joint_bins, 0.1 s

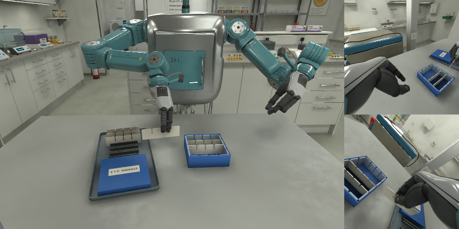R joints 82 25 -88 100 38 -71 69, 544 -36 106, 8 1 -100, 97 24 8, 0, tips 15 39 124, 22 52 126, 4 53 125. L joints 30 43 2 103 71 -84 26, 500 299 169, -9 -58 -81, -100 5 7, 5, tips 15 -32 125, 16 -61 126, 6 -43 75. Torso joints 336. Base. Camera 1146 47 438, -90 -9 -42, -10 99 0

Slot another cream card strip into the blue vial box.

129 112 127 114 126 125 133 1 128 128 128 128 128 128 128 128 128 128 128 128 128 128 128 128 15 128 128 128 128 128 128 128 128 128 128 128 128 128
